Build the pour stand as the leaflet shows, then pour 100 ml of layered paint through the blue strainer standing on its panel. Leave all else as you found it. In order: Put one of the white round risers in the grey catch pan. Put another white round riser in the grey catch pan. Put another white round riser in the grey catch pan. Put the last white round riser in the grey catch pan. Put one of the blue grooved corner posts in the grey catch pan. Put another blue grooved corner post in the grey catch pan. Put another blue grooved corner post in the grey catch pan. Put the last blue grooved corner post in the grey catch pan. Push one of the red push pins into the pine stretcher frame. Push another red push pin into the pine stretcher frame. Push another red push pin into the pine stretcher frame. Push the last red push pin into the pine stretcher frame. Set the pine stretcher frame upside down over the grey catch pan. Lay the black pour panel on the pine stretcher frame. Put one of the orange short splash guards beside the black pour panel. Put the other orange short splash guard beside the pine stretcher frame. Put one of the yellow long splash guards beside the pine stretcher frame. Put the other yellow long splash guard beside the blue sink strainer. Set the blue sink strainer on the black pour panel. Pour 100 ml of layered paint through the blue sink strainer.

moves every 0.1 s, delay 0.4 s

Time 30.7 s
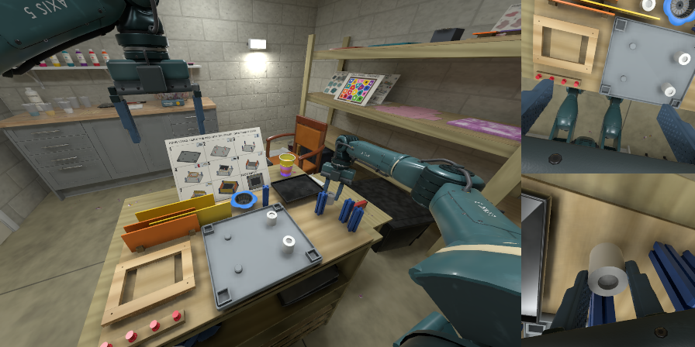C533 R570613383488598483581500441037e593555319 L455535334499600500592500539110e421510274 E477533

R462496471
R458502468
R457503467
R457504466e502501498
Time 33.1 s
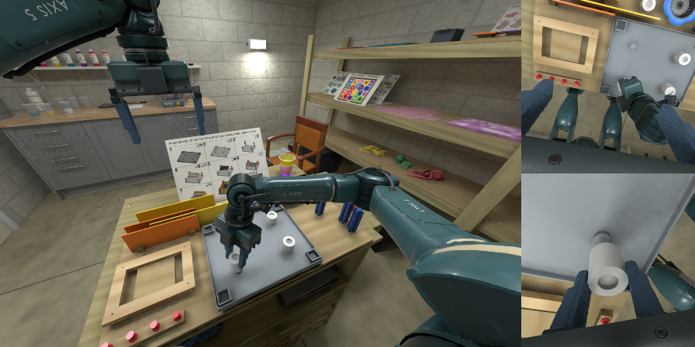C533 R483615316488598483580500441037e564564329 L455536334499600500592500539110e421510274 E477533

R504505506
R505508507
R505510506
R502511503
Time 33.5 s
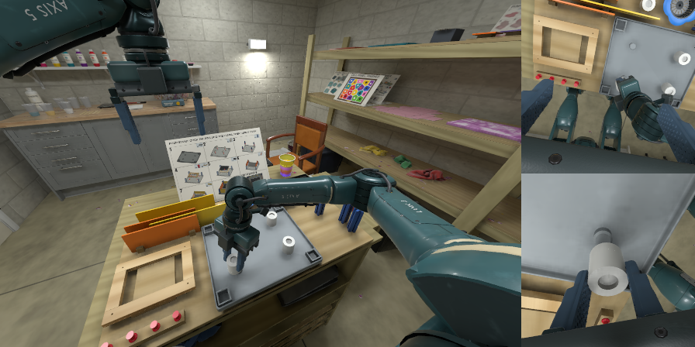C533 R482616316488598483581500441037e563564329 L455536334499600500592500539110e421510274 E477533

R500512501
R500510500
R500507500
hold
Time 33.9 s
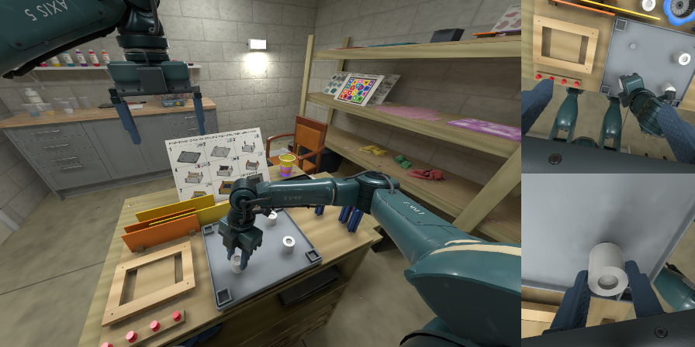C533 R484620318488598483580500441037e565566328 L455536334499600500592500539110e421510274 E477533

hold
R500500500500500500518
hold
hold
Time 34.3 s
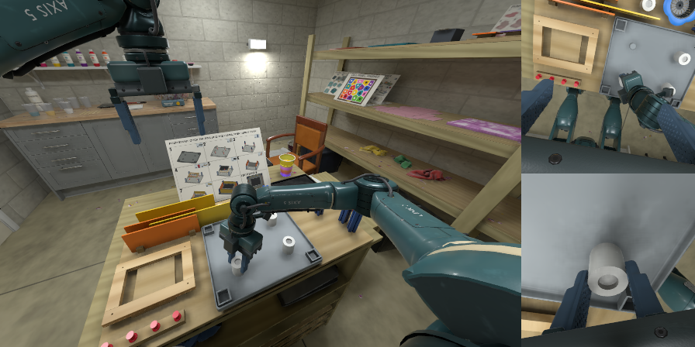C533 R484623318488598483581500441037e566567327 L455536334499600500592500539110e421510274 E477533

hold
hold
hold
R500498500
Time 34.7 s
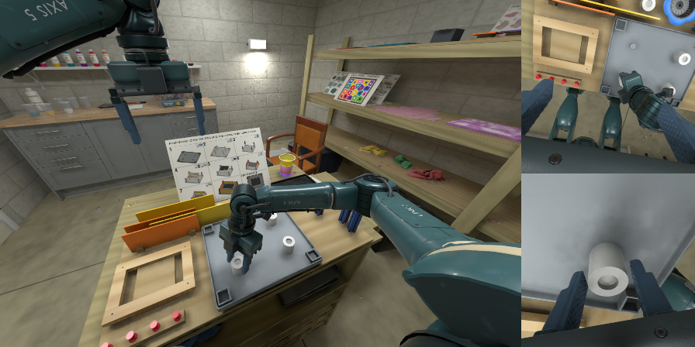C533 R484623318488598483581500441051e565567327 L455536334499600500592500539110e421510274 E477533

R500490500
R499482501501499500503
R497475507502496500500e496484505
R494472516504492500500
R488478531507485500500
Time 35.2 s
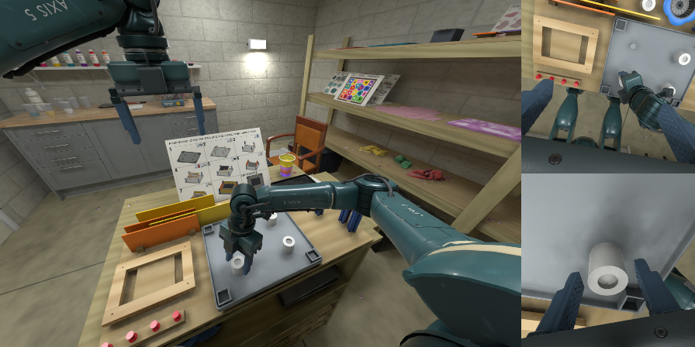C533 R484623318488598483581500441055e565567327 L455536334499600500592500539110e421510274 E477533

R483487543510478501500
R480492550511474501500
R479494553512473501500
R479495553513474500500
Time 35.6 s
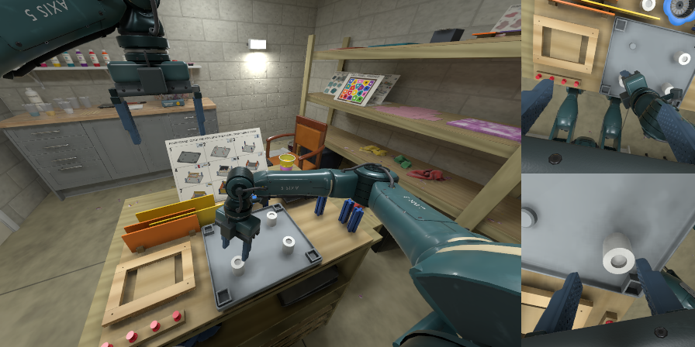C533 R482612324489598487586503449058e564561329 L455536334499600500592500539110e421510274 E477533

R479495553513474498500
R479495553513473497500
R480496552512474497500
R482502546511477497500
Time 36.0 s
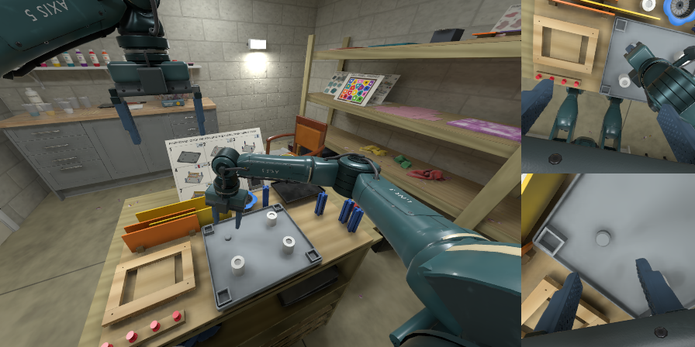C533 R473608345490600499599509486058e553557331 L455536334499600500592501539110e421510274 E477533

R485509537509481498500
R491514523506488499500
R496516511
R499511503502499500500
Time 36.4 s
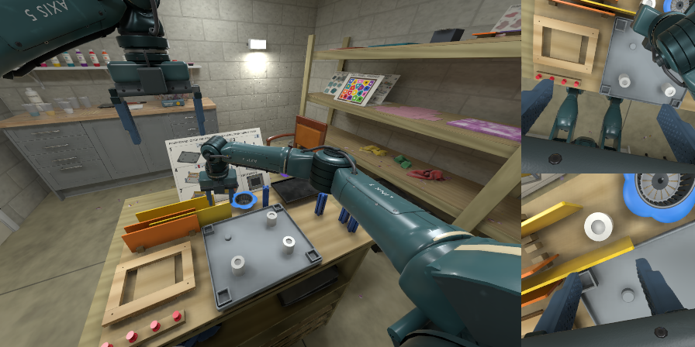C533 R464606368492599513596504526058e539552331 L455536334499600500592501539110e421510274 E477533

R500505500
hold
hold
R500506500
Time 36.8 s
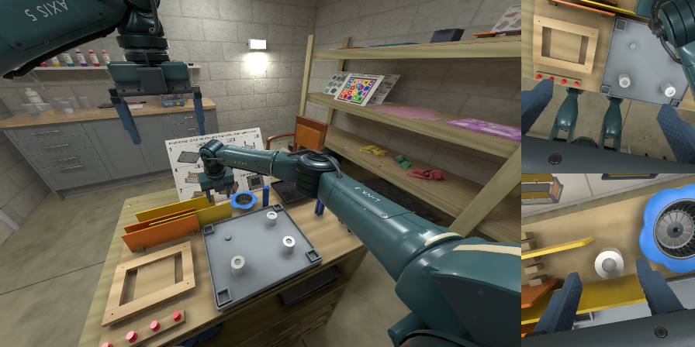C533 R461612376492598519592500540058e530554329 L455536334499600500592500539110e421510274 E477533

R499513500
R499519500
R499521500
R499520500
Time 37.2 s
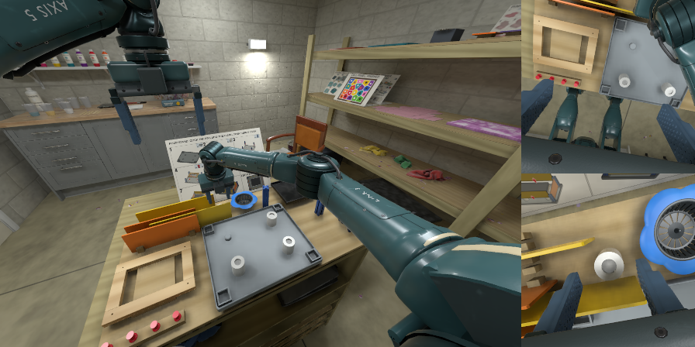C533 R461613376492598519592500540058e530554329 L455536334499600500592500539110e421510274 E477533

R500516500
R500512500
R500507500
R500503500
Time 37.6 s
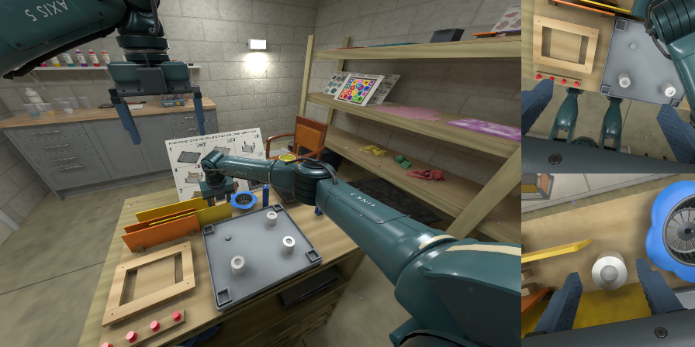C533 R461621376492598519592500540058e529558328 L455536334499600500592500539110e421510274 E477533

hold
hold
R500500500500500500466
hold
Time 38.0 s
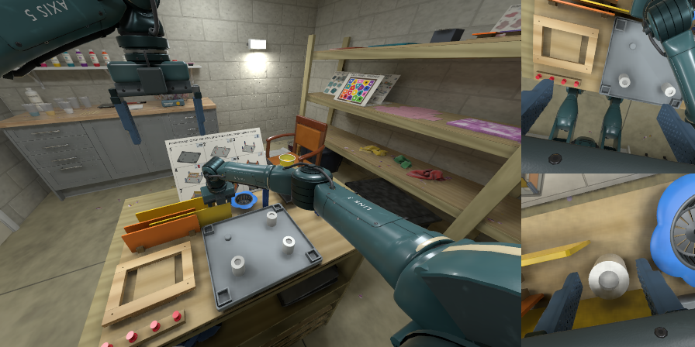C533 R461625376492598519592500540058e528560327 L455536334499600500592500539110e421510274 E477533

hold
hold
hold
hold
hold
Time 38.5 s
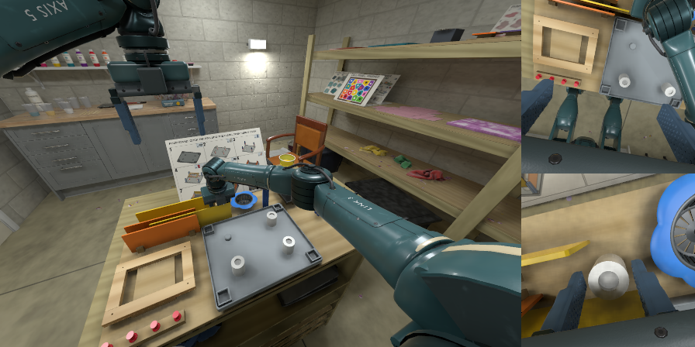C533 R461626376492598519592500540044e528561327 L455536334499600500592500539110e421510274 E477533

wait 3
R500495500 L494507497e490500496
R500488500 L486515494e479500491
R500479500 L476526489e467501484
R500472500 L469534485e460508481
R500464500 L465538484e458516481
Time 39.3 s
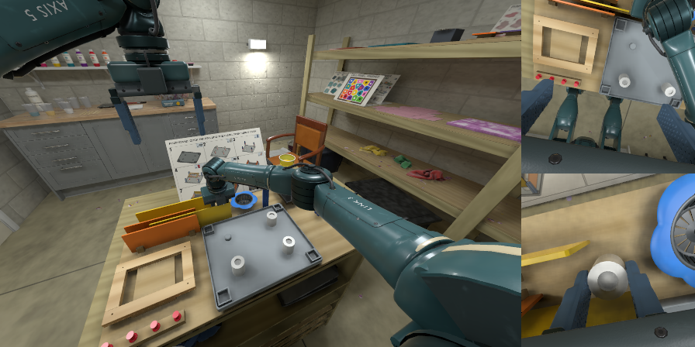C533 R461626376492598519592500540037e528561327 L455536334499600500592500539110e421510274 E477533

R500457500 L464540484e460520481
R501456498 L465539484
R503460493 L468537484
R507475483 L475529488
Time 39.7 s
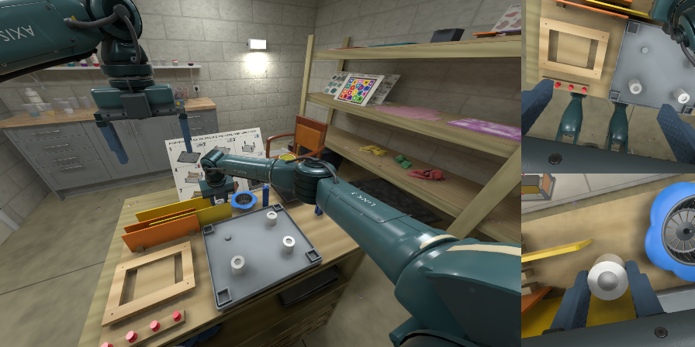C533 R461617376492598520592500540037e530556328 L446546329499600500592501539110e408511268 E477533

R511491472 L482519492
R516506464 L492509496
R518515458
R517520457 L500500500
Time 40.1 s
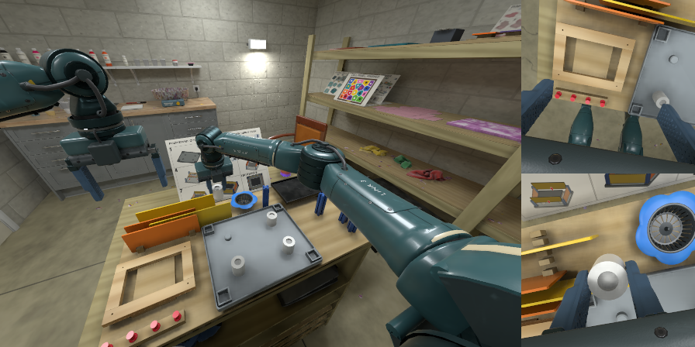C533 R461598375492598520592500540037e532548330 L431563322500600500592500539110e392520259 E477533

R516523459499500500500
R514529464
R511533471
R507528480
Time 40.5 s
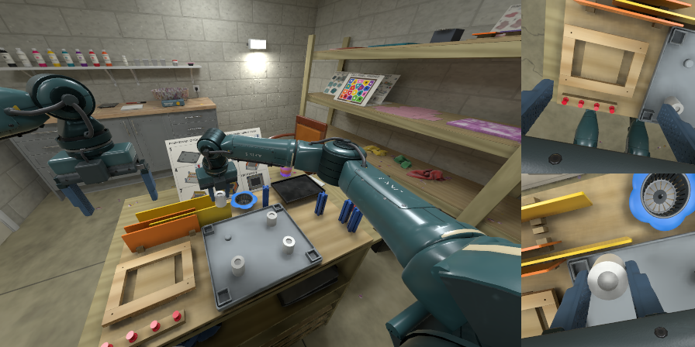C533 R467599360491598520592500540037e545548332 L426569320500600500592500539110e388523255 E477533

R505519488
R502510495
hold
R500500500
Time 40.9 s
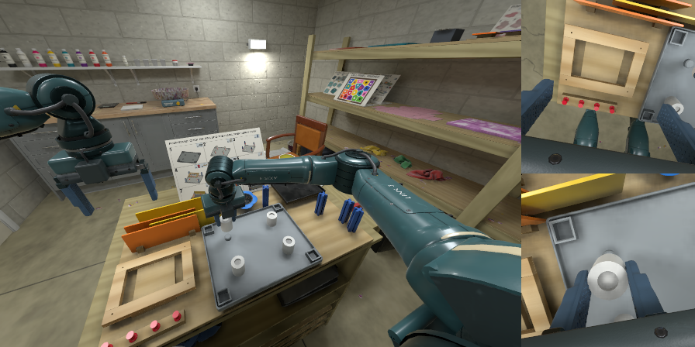C533 R473610345491598520592500540037e552555331 L426569320500600500592500539110e388523256 E477533

hold
R500500500
R498502504
R496504509
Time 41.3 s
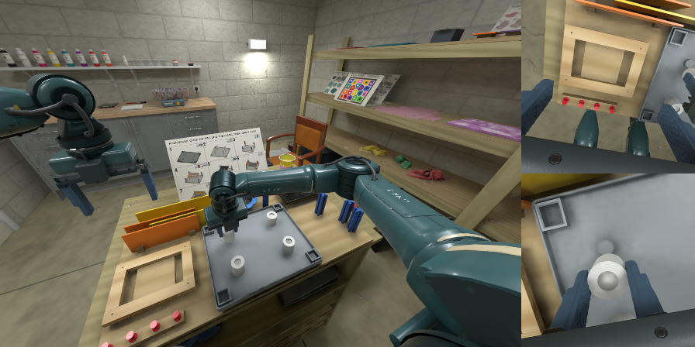C533 R474616341492598519592500540037e554557331 L426569320500600500592500539110e388523256 E477533

R495508512
R495510512
R496512507
R498512502
R500510501e499501500
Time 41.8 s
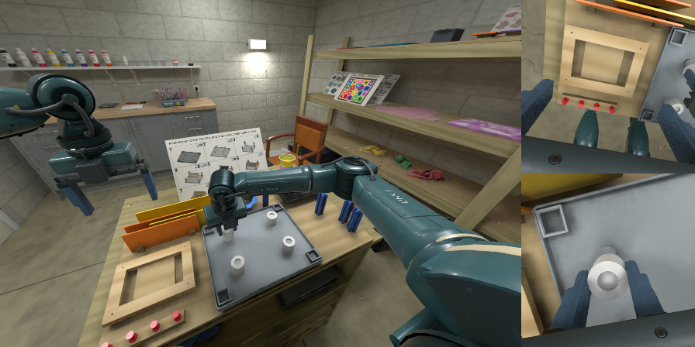C533 R473617344492598519592500540037e553558331 L426569320500600500592500539110e388523256 E477533

R500507501
hold
hold
hold
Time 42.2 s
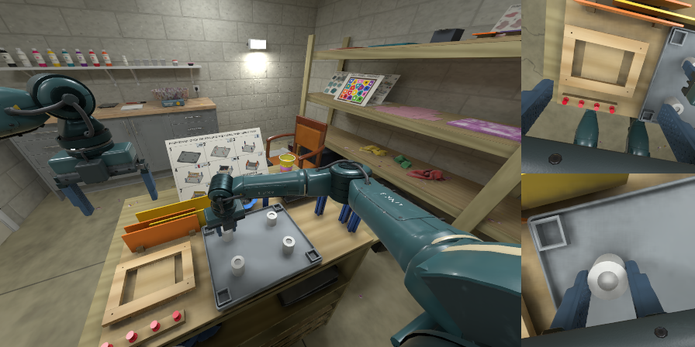C533 R472622347492598519592500540037e551560331 L426569320500600500592500539110e388523256 E477533

R500500500500500500517
hold
hold
hold
hold
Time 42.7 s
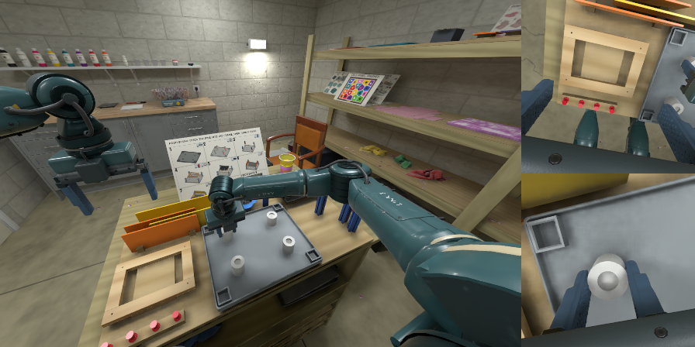C533 R472623347492598519592500540037e550560331 L426568320500600500592500539110e388523256 E477533

hold
R500495500
R500488500
R503480500500500500490
R509473501
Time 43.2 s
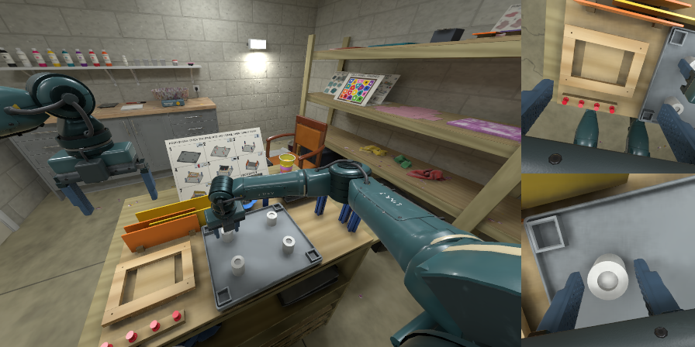C533 R472623347492598519592500540054e550560331 L426568320500600500592500539110e388523256 E477533

R520474504499500500500
R534481506498500499500
R544489508497500499500
R549493510497499499500
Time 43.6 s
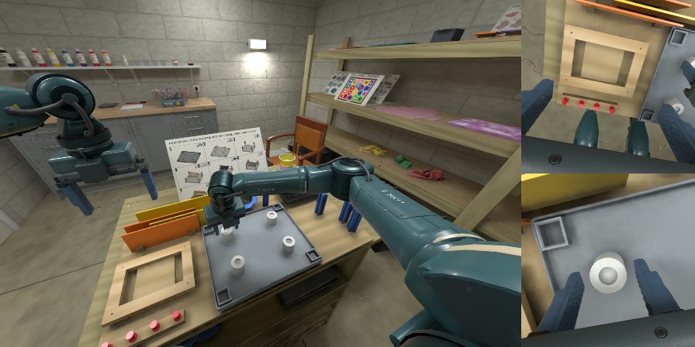C533 R473618347492598519592500540050e551557331 L426568320500600500592500539110e388523256 E477533

R551495510497499498500
R551496509497500498500
R551495509497500498500
R552495509497500498500
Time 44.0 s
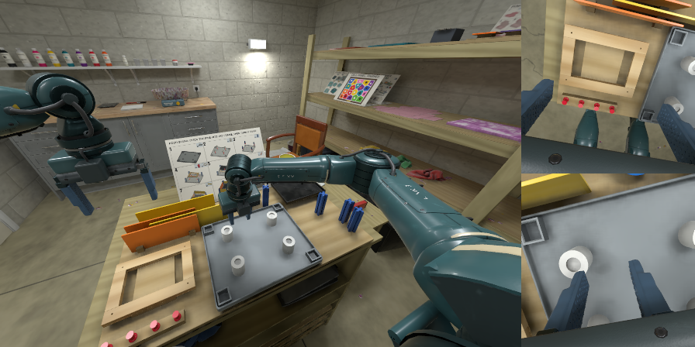C533 R486609349492598517592500540044e565553331 L426568320500600500592500539110e388523256 E477533

R552495510497500499500
R552496510497499499500e534493479
R551496510497499498500e531491479
R551495509497500498500
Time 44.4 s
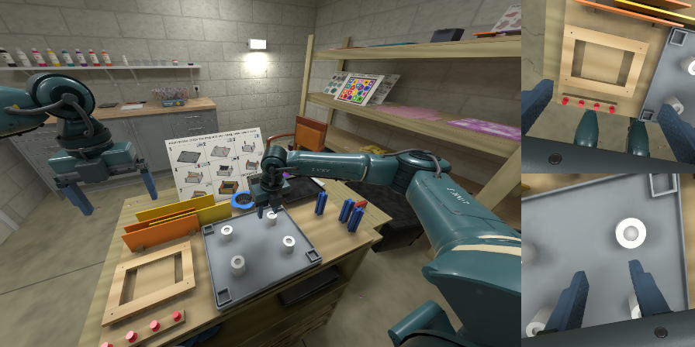C533 R509607353494599513591500541044e583551325 L426568320500600500592500539110e388523256 E477533

R551495509497500498500
R551494510498500498500
R551495510498500498500
R551495509497500499500
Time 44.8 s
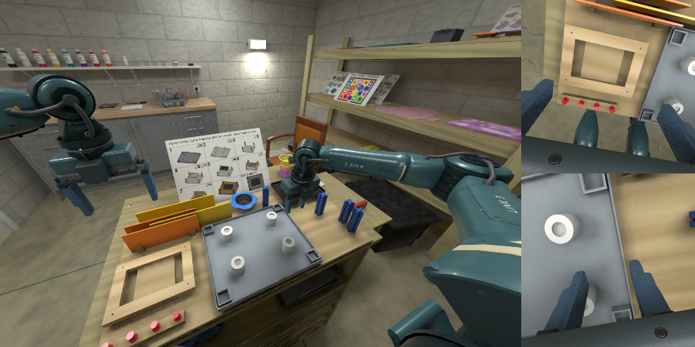C533 R532605358496600509591500542044e599548316 L426569320500600500592500539110e388523256 E477533

R551494509497500499500
R550493510498499498500
R542494508498499498500
R530496506498500499500
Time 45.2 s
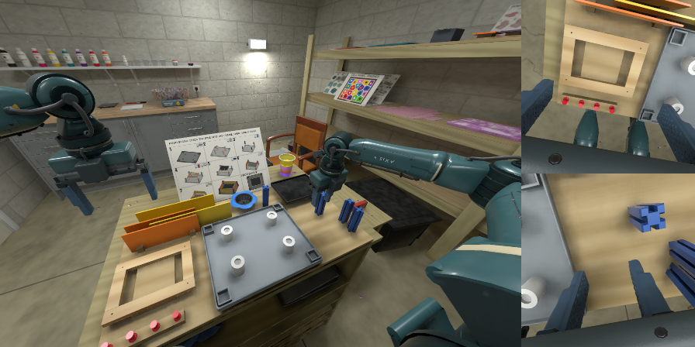C533 R554603362498600505591500542044e609547307 L426568320500600500592500539110e388523256 E477533

R518497504
hold
hold
hold
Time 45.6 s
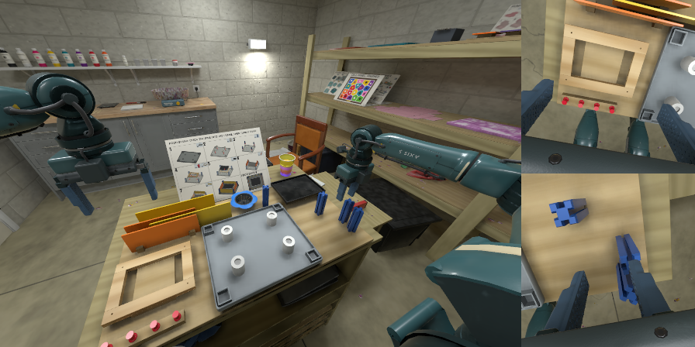C533 R575600366500600501590500543044e614546301 L426568320500600500592500539110e388523256 E477533

R500506500500501500500
R500513500
R500520500500502500500
R500524500500502500500
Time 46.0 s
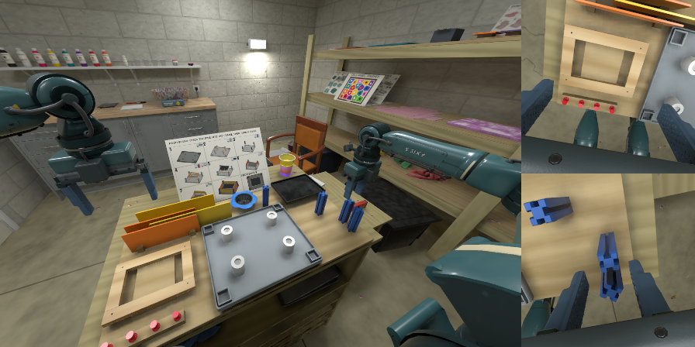C533 R580599367500600500590500543044e614546300 L426568320500600500592500539110e388523256 E477533

R500524500
R500520500500501500500
R500513500
R500507500
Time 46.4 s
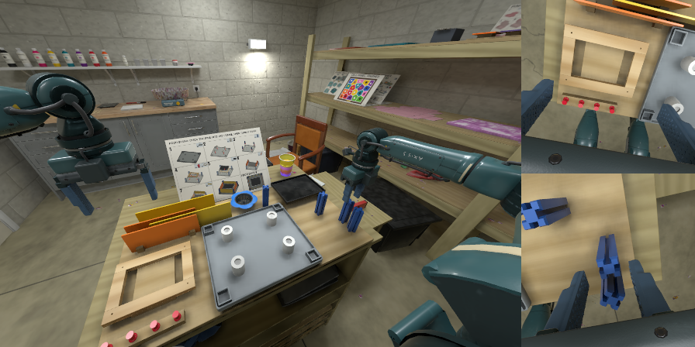C533 R580604367500600500591500541044e614547300 L426568320500600500592500539110e388523256 E477533

R500503500
hold
hold
R500500500500500500466
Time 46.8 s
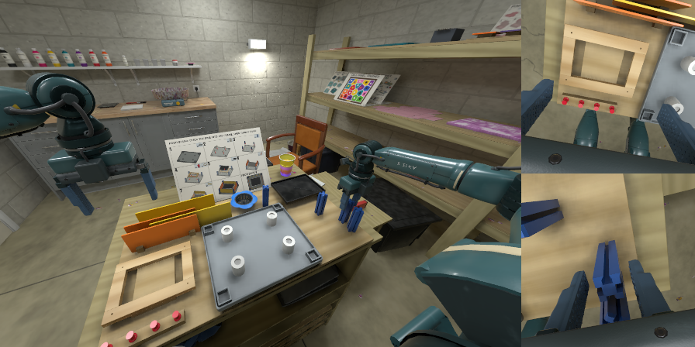C533 R580613367500600500592500540044e614548301 L426568320500600500592500539110e388523255 E477533

hold
hold
hold
hold
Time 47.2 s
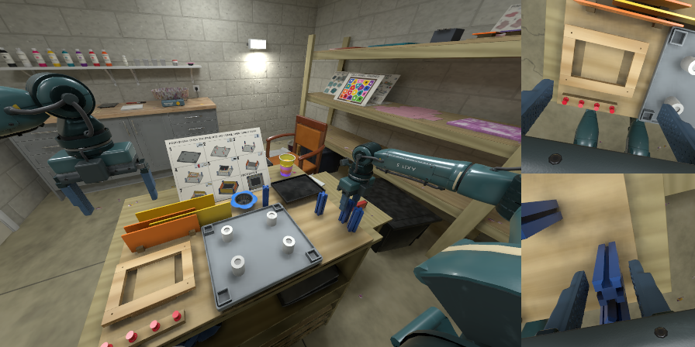C533 R580614367500600500592500540044e614548301 L426568320500600500592500539110e388523256 E477533

hold
hold
hold
hold
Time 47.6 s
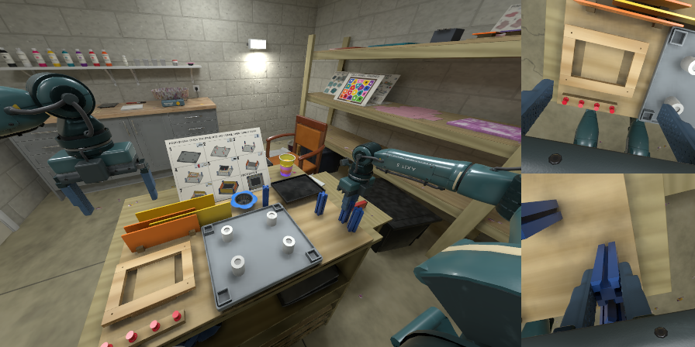C533 R580614367500600500592500540024e613548301 L426568320500600500592500539110e388523256 E477533

hold
R500493500
R500485500
R496476497
R490470493
R478475485
R466483477
R459490472
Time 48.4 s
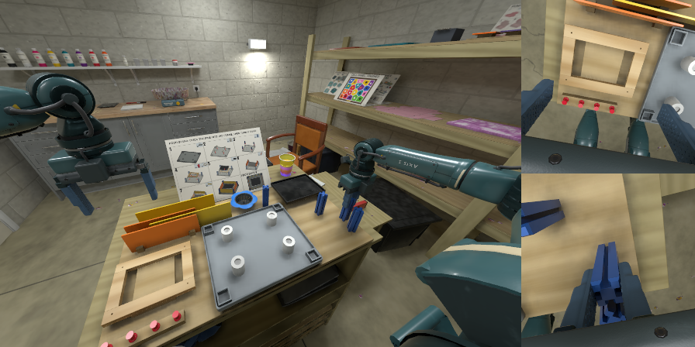C533 R580609367500600500592500540024e614548300 L426568320500600500592500539110e388523255 E477533

R456493471e497497506
R455495469e495496510
R455495469
R455495469
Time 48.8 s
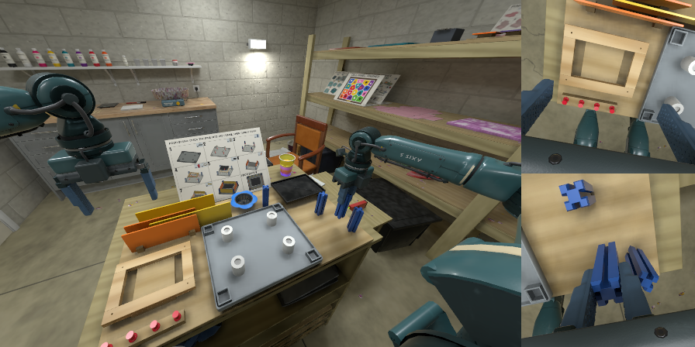C533 R569600359500600501592499540024e614546300 L426568320500600500592500539110e388523256 E477533

R455495470
R456495469
R456495469
R455495470
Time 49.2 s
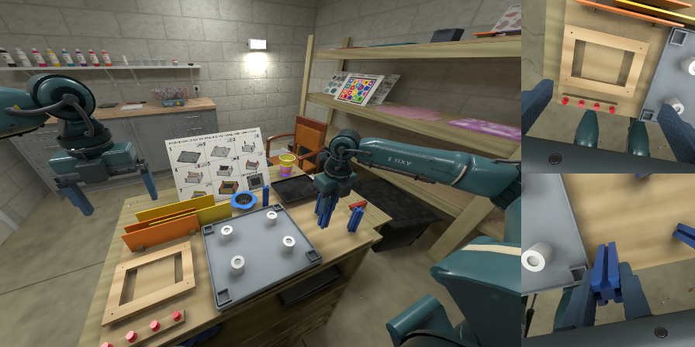C533 R549597345500600501592499540024e612545303 L426569320500600500592500539110e388523256 E477533

R455495470e467496527
R456494470
R455494469
R455496469
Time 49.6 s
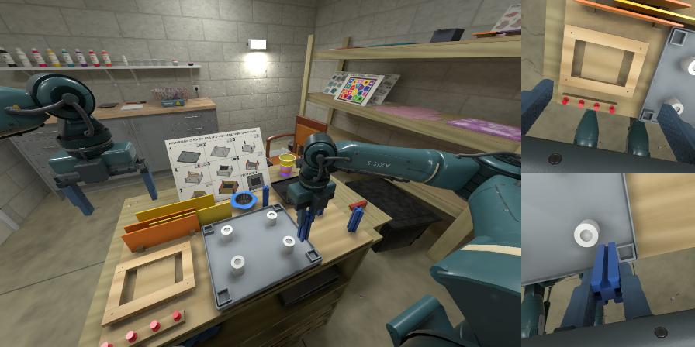C533 R529595332500600500592500540024e603546312 L426569320499600500592500539110e388523256 E477533

R456499470500499501500
R457505471
R458513472e449502512
R459518473e448505507
